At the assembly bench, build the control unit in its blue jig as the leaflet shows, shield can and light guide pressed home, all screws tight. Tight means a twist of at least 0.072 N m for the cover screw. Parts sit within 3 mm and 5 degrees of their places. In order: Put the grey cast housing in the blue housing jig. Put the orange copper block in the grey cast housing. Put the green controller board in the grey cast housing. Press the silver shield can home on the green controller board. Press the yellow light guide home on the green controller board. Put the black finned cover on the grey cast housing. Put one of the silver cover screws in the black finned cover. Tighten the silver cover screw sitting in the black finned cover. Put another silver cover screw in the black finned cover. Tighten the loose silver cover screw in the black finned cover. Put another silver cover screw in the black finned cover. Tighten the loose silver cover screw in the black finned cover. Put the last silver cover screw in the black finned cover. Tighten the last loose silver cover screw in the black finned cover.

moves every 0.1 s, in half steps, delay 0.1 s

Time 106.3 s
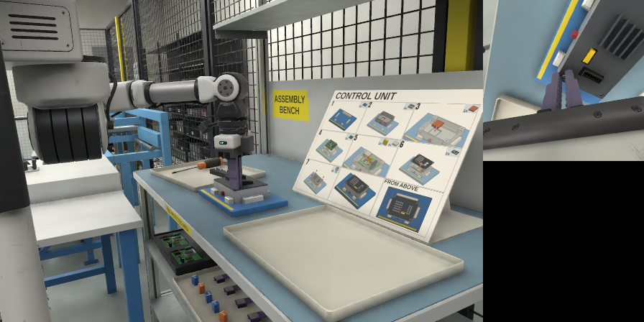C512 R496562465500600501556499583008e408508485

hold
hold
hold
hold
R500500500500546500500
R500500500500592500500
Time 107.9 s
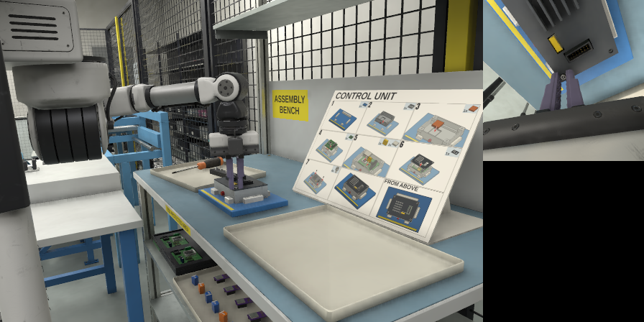C512 R496562465500600501599500512019e408510485

hold
hold
hold
R500482502
R499464508500500500507
R497454526502492500500
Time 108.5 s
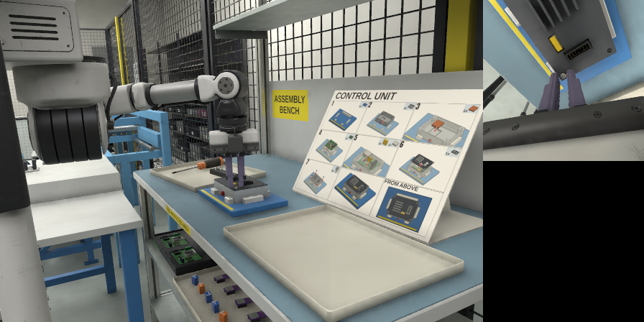C512 R496558466500600501599500512013e408508485

R493458546500478500500
R493474570500446500500
R493492590500414500500e484492494
R489504607500400500500
R486506617500398500500
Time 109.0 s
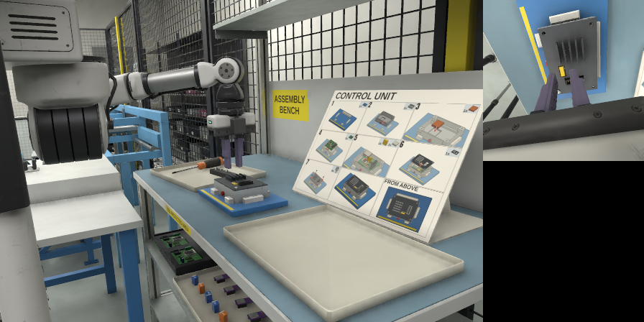C512 R494553485500600500577500563020e404505484

R484504621502396500500
R484500621502396500500
R486502621502398500500
R488506623502398500500
R487508627502396500500
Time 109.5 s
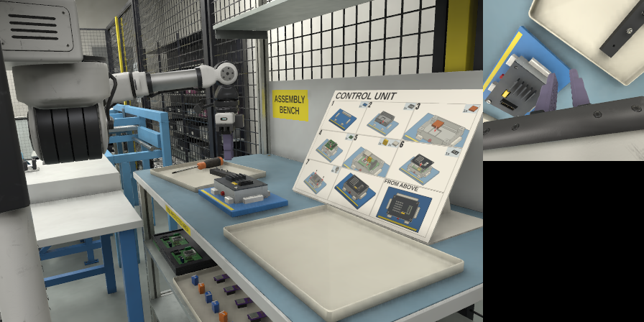C512 R490553518499600500493500600020e407502484

R486506625502400500500
R490508603502414500500
R497516574502432498500
R502534544502462498500
R499552526502486500500
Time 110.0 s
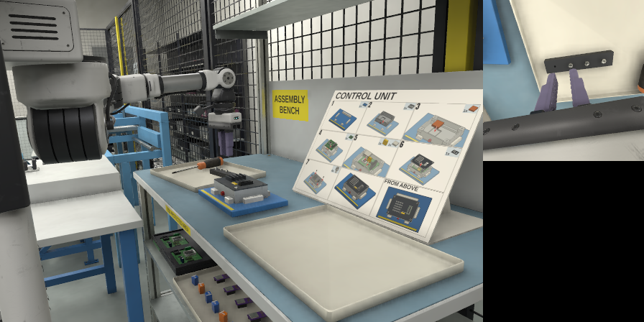C512 R488558541500600499431501572020e417504487

R499550512
R500538504
R502520500
hold
R502500500
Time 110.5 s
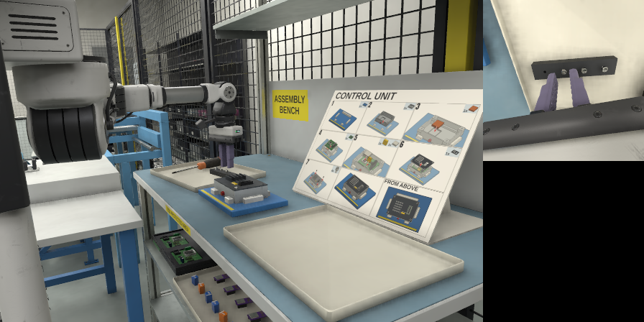C512 R488566543499600500430500572020e417508487

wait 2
R498506500
R494514499
R494516499
R496514500500500500480
R498508500
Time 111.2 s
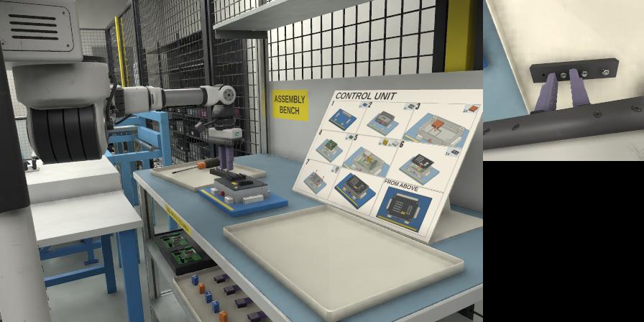C512 R487568543499600500430500572020e416509487

hold
hold
hold
hold
hold
R500484500
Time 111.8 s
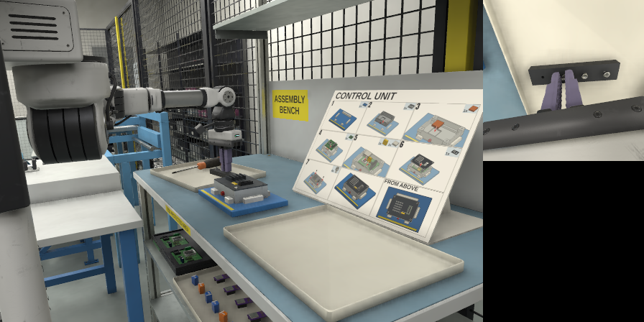C512 R487569543499600500430500572008e416509487

R502466498
R505444490
R506430480500498500500e494472495
R509438467500480500500
R512456459500458500500
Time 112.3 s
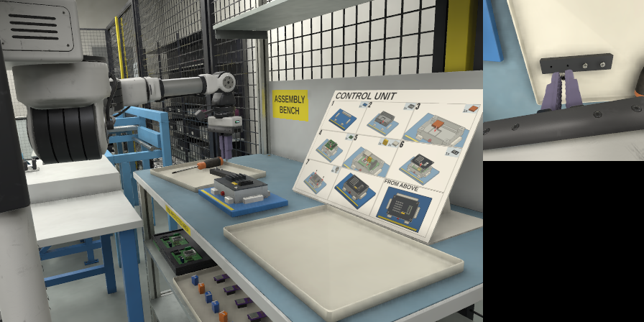C512 R488555539500600500426500568008e415503486

R512474459500432500500
R510484463500414500500
R511490453498404500500
R514488439498402500500
R517488431500402500500
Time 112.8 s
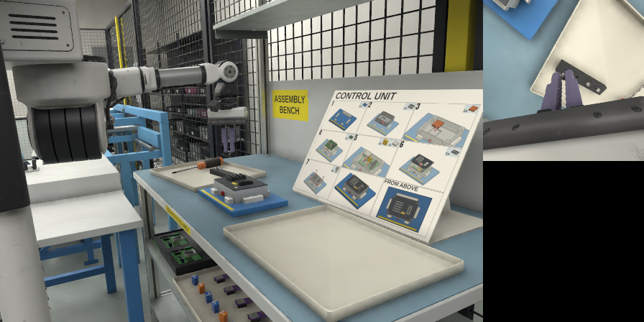C512 R492551526500600500400500498008e412497484

R519492430500402500500
R521490432500402500500
R521488434498400500500
R520488438498400498500
R518492441500404500500e501474492
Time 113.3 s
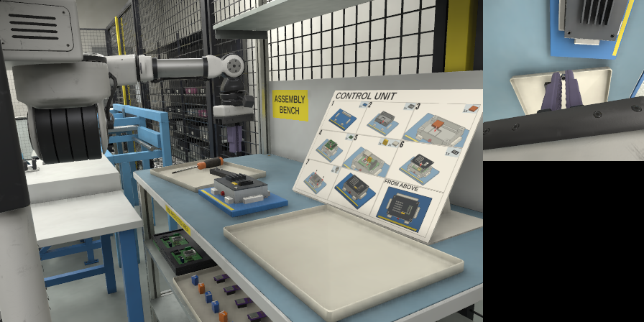C512 R497548508500600500440500420008e410489482

R515502447500416500500
R512514455498434500500
R509532471498462500500
R506542484500486500500
R503542494
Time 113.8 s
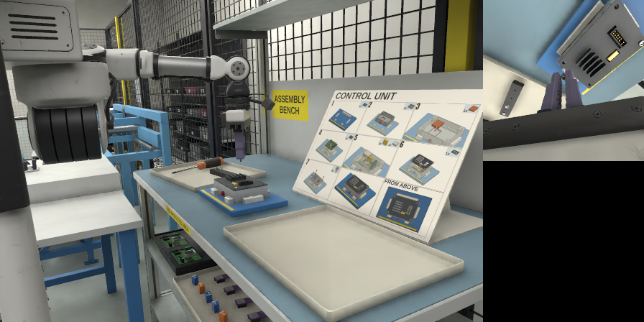C512 R499553499500600500485500401008e411487482

R502532498
R502518502
R500508502
hold
R500502500
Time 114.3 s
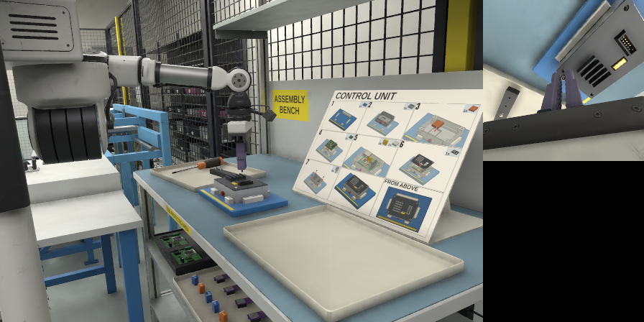C512 R500558499500600500484500401008e411489482

hold
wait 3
R502502500
R504506500
R504510500
R502510500
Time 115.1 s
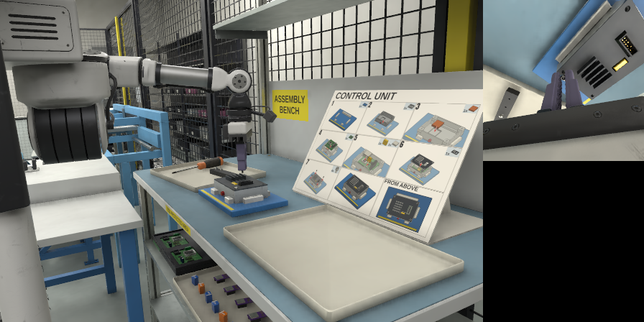C512 R500559499500600500484500401008e412490483

R500510500
R500510500
R500510500
R500508500
R500500500
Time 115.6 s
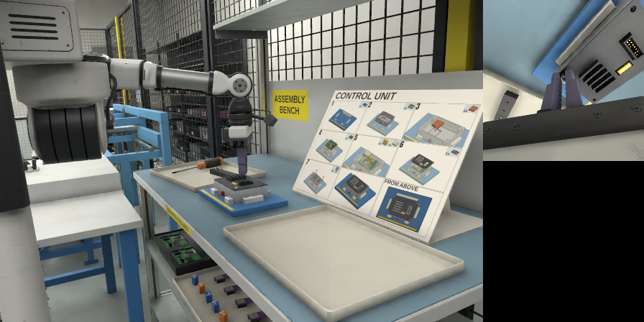C512 R500561499500600500484500401008e412491483

hold
hold
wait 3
R500500498498548500500
R502500498498598500500
R502502498500620500500
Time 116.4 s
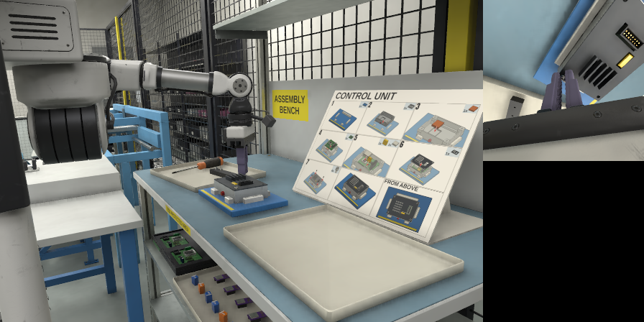C512 R500561499500600500452500412008e412492483

R502502498500622500500
R502502498500624500500
R502502498500624500500
R502502498498622500500e499530506
R504500500498622500500
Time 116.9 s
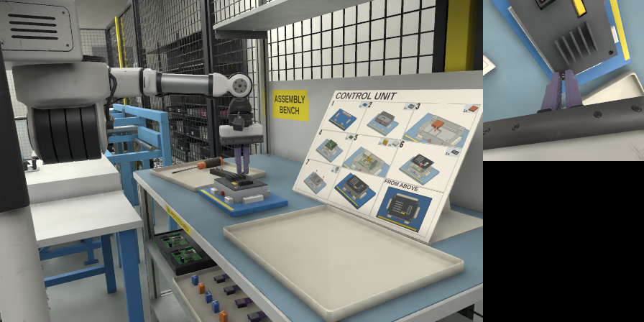C512 R500561499499600500400499505008e411498485

R504500500498624498500
R504500500500624498500
R504500498500622498500
R506500499500622498500
R506500499498624498500
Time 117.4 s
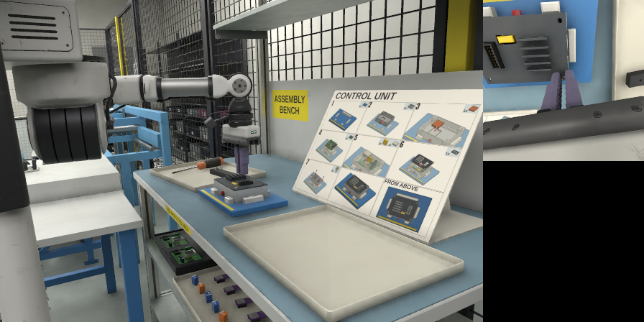C512 R500561499499600501461499592008e411503485

R506500499498624498500
R506502497498624498500
R506502497500622498500
R506502497498622498500
R506502497498624500500
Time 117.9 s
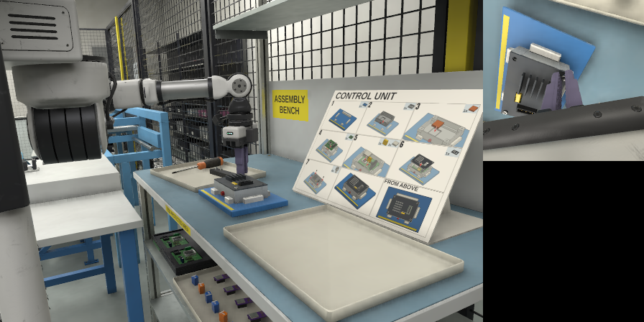C512 R500561499500600501566500575008e411506486

R505500494498624500500
R505500494498624500500e502520502
R505500494498624500500
R503500494498622500500
R503500494498622500500
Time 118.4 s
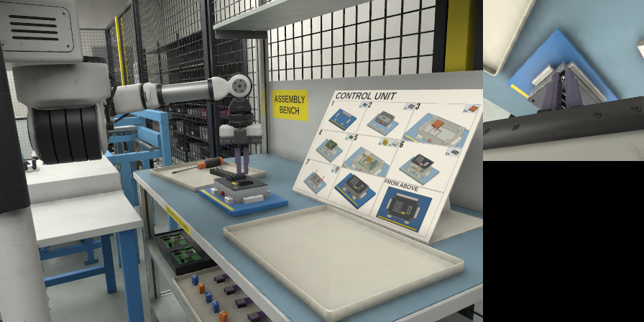C512 R500561499500600501596500472008e411509486

R501500494498624500500
R501500494498624500500
R500500496498616502514
R500500496498580502504
R500500496498530500500
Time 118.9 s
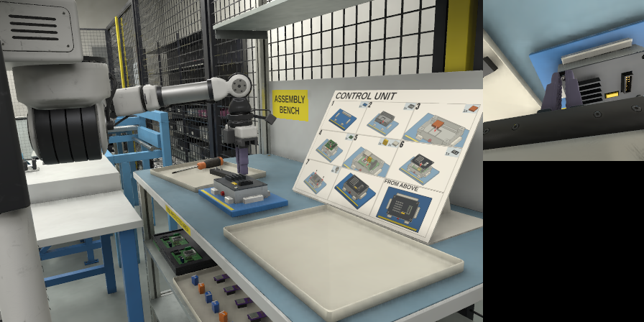C512 R500561499500600500528500404009e411511486

R500498498500464500500
R500498500500408500500
R500498500500382500500
R500500500500378500500e500498500
R502500500500378500500
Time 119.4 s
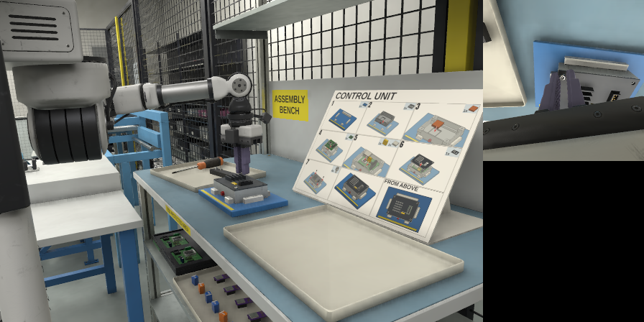C512 R500561499500600501586500448012e411509486

R502500500500376500500
R500498498500376500500
R500500498500378498500
R500500500500378498500
R500500500500378500500
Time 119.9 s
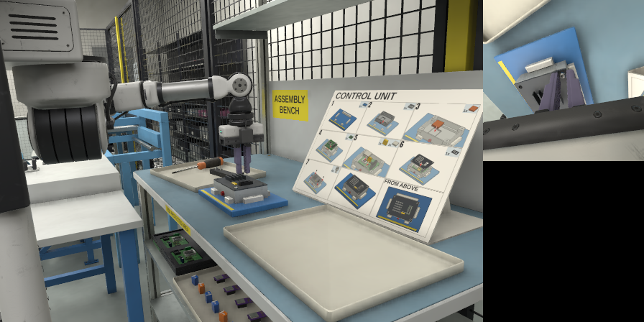C512 R500561498500600501584500555012e411507486

R500498500500378500500
R502500500500378500500e502496500
R500502500500378500500
R500502500500378500500
R500500500500376500500
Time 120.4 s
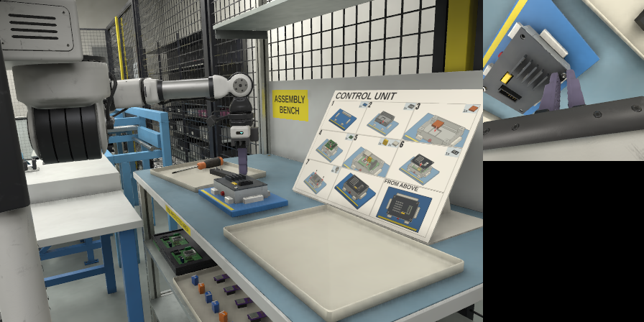C512 R501561498499600500487500599012e411504486

R502500500500376500500
R500502500500378500500
R500502498500378500500
R500502496500378500500
R502500496500378500500
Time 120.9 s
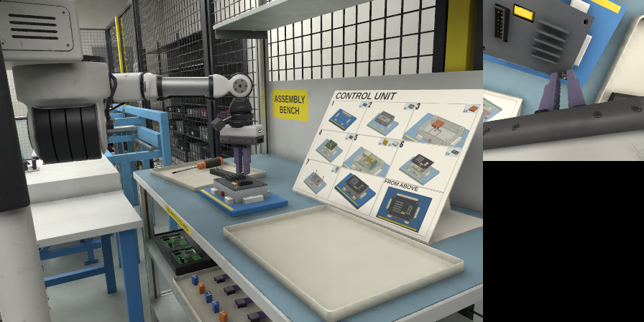C512 R500561499499600500405499530012e411499485

R502498498500378500500e498482496
R500498498500378500500
R500498498502378500500
R500500500502378500500
R498500500500378500500e500482496
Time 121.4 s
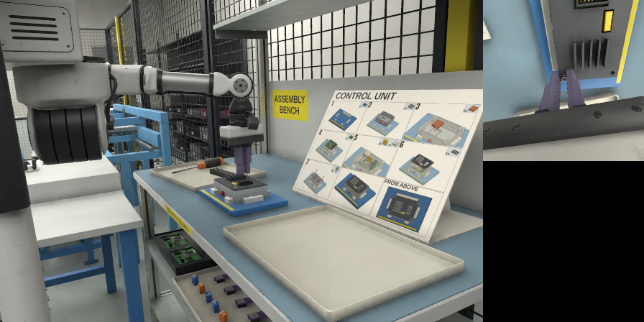C512 R500561498499600500431500428012e412493483

R500500502500384498488
R500500502500420500500
R498500500500462500500
R500500500500488500500
hold
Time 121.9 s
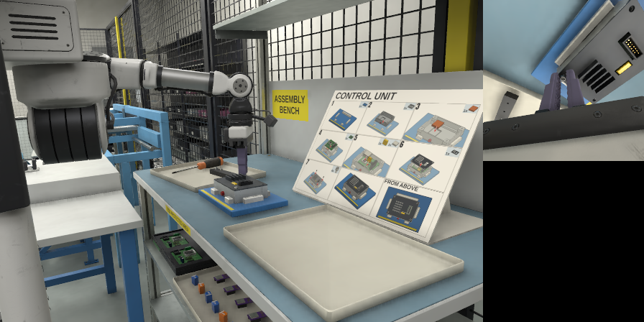C512 R500561499500600500485500401008e412490483

R500500498
hold
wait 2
R500500498498550500500
R500500498498600500500
R500500498500622500500
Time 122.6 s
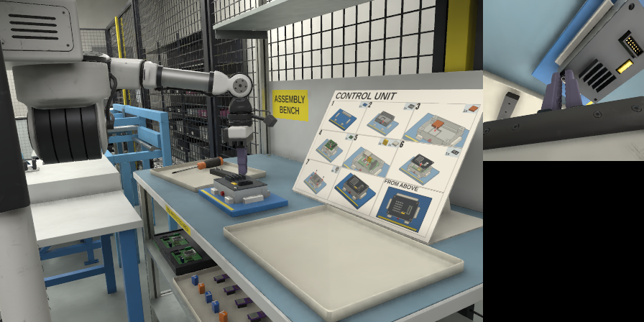C512 R500561499500600500462500408008e412492483

R500500498500622500500
R500500498500622500500e495530506
R502500500500622500500
R500500500498622500500
R500500500498622500500
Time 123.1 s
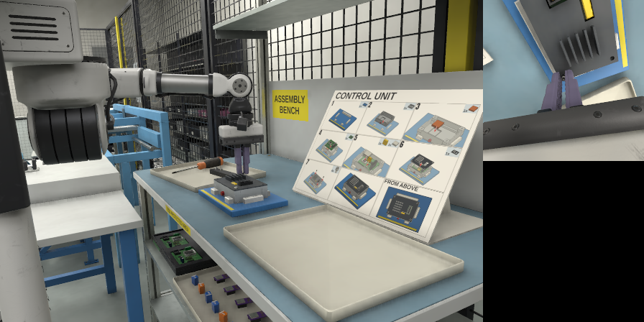C512 R500561498499600500400499494008e411498485

R502500500498622500500
R502500500500622498500
R504500500500624498500
R504500500500624498500
R504500498498622500500
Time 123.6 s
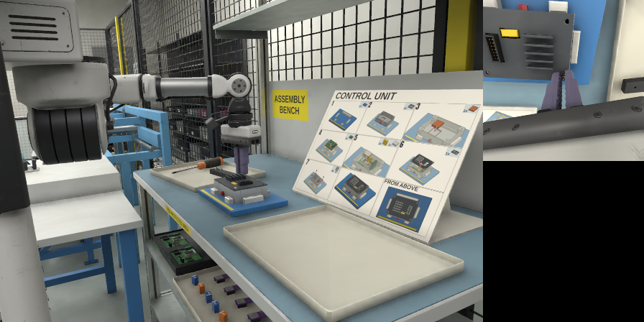C512 R500561499499600500452499588008e411503485

R504500496498622500500
R504500496498624498500
R505500494498624498500
R505500494498622500500
R505500494498622500500
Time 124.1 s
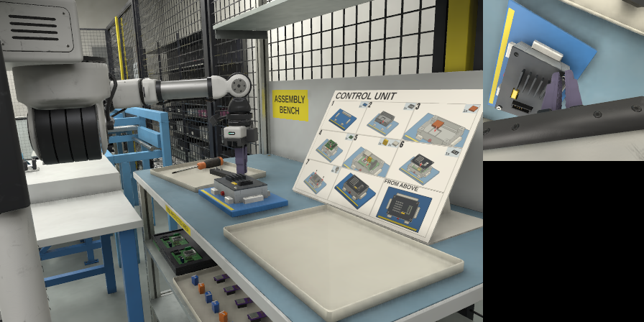C512 R500561499499600501558499582008e411506486

R505500494498624500500e500518502
R505502494498624500500
R503502492498624500500
R503500492498624500500
R503500492498622502500
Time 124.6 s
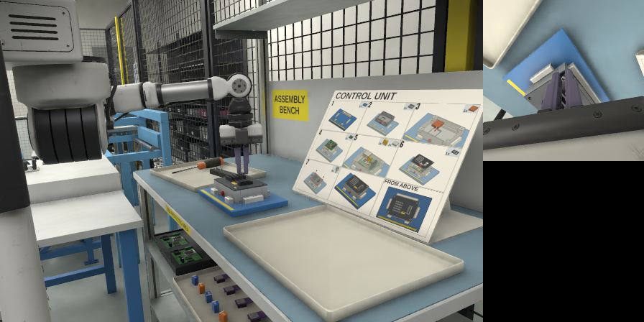C512 R500561499500600502599500483007e411509486

R503500494498622502500
R503500494498624502500
R503500494498616500515
R501500494498580500505
R501498494498530500500
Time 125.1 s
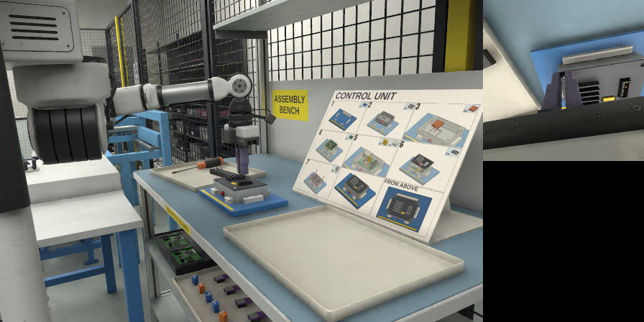C512 R500561499500600501533501405008e411510486

R500500498498464500500e500502500
R500500502500408500500
R500500500500382500500
R500500498500376500500e500496500
R500502498498378500500
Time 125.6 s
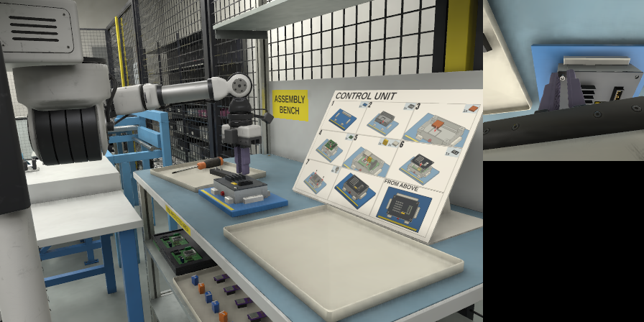C512 R500561499500600501579500439013e411509486

R502502500498378500500
R502500500500378500500
R502500500500378500500
R500500500500378500500
R500500500500376500500e500498500
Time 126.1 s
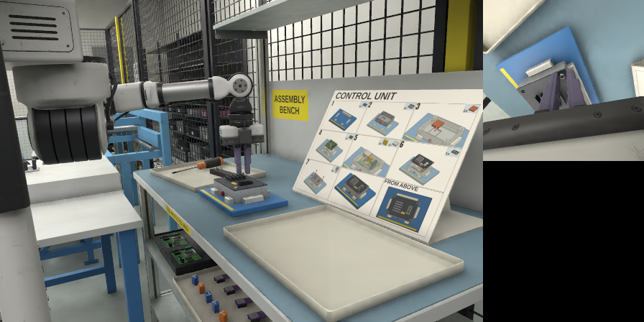C512 R500561498500600500589500545012e411507486

R500500500500376500500
R500500500500378500500
R500500500502378500500
R498500498502378500500
R498500500500378500500
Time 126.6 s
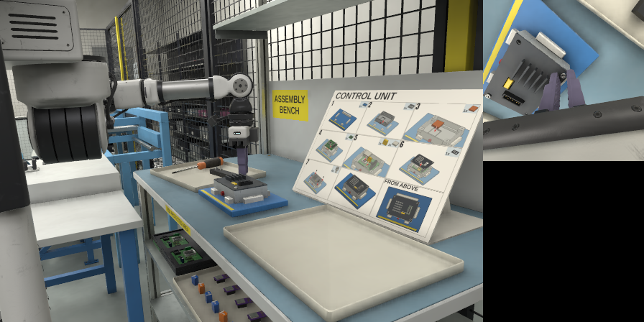C512 R501561498499600500498500600013e411504486

R498500500500378498500
R500500500500376500500
R500500500500376500500
R500500500500378500500
R500500498500378500500e498490498
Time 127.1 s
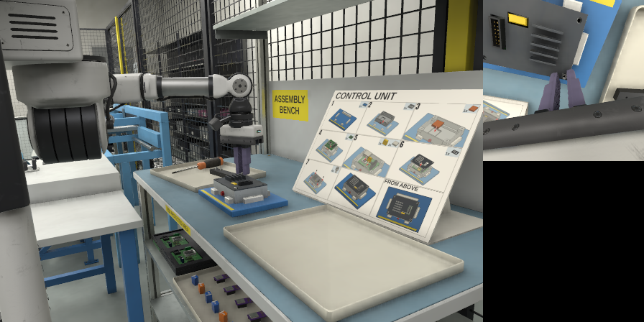C512 R500561499500600500409500541013e411499485

R500498500500378500500
R500500500500378500500
R500500500500378500500
R500500500500378500500
R500500500500378500500
